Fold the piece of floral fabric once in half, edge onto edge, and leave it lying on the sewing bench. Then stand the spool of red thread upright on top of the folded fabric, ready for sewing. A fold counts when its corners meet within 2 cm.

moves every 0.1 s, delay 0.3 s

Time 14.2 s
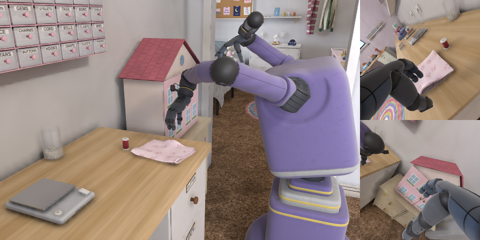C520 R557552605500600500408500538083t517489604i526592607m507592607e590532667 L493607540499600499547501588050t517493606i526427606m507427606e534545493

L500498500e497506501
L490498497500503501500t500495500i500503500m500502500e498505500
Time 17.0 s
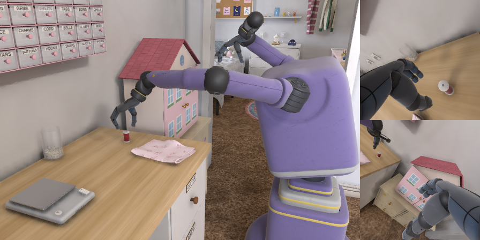C520 R557552605500600500408500538083t517489604i526592607m507592607e590532667 L443606539500600500596500527048t517491606i526428606m507428606e529554500

L501520505
L502520502
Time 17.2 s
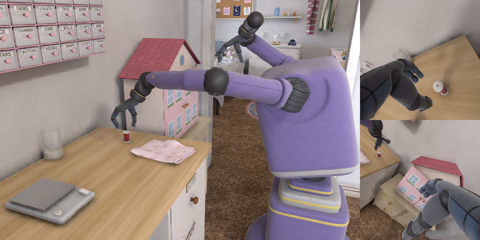C520 R557552605500600500408500538083t517489604i526592607m507592607e590532667 L442607542500600499599500515048t517491606i526428606m507428606e528555500

L502516501
L502514501
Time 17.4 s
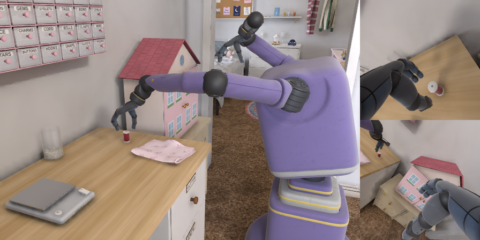C520 R557552605500600500408500538083t517489604i526592607m507592607e590532667 L442611543501600499599499510048t517491606i526428606m507428606e528557501

L502512500e498512502
L502506500
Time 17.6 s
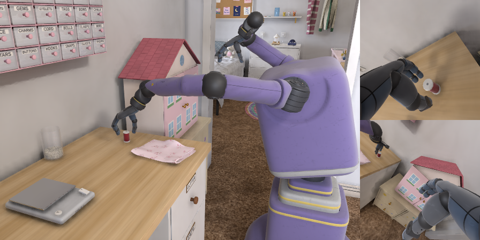C520 R557552605500600500408500538083t517489604i526592607m507592607e590532667 L442615543501600500599499511048t517491606i526428606m507428606e527558501

hold
hold
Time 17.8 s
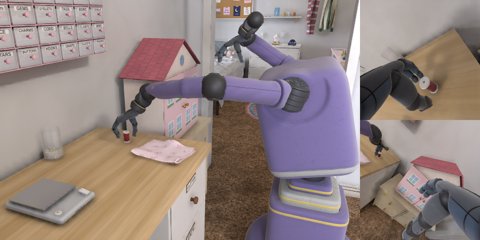C520 R557552605500600500408500538083t517489604i526592607m507592607e590532667 L442619544501600499599499511048t517491606i526428606m507428606e527560501

L501498504500501501500
L501498508
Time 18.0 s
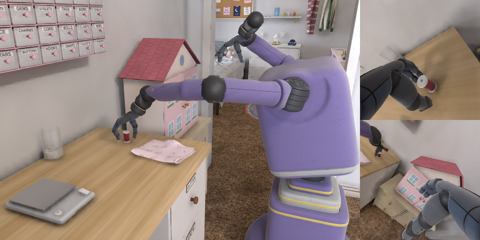C520 R557552605500600500408499538083t517489604i526592607m507592607e590532667 L442620543501600500599500511048t517491606i526428606m507428606e527562501

L502499510
L502499509
